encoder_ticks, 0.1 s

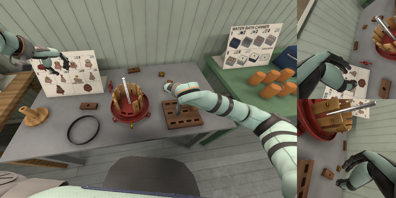R joints 52 41 -53 122 48 -96 43, 485 -87 212, 47 -34 -81, 61 79 3, 27, tips 12 20 105, 20 59 105, 6 60 105. L joints 22 106 -7 119 108 -66 30, 437 385 366, 7 19 -98, -93 37 0, 27, tips 13 -20 104, 20 -59 105, 5 -59 105. Torso joints 286. Base. Camera 112 7 645, 59 5 -81, 7 -100 -1
2635,2517,1440,3438,2600,954,2539,27,12,20,105,20,59,105,6,60,105,2294,3253,1971,3401,3274,1294,2390,27,13,-20,104,20,-59,105,5,-59,105,286,0,0,2048

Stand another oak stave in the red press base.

2601,2532,1474,3395,2591,866,2639,27,12,19,105,20,58,105,6,60,105,2295,3252,1969,3401,3273,1292,2391,26,13,-20,104,20,-59,105,5,-59,105,286,0,0,2048
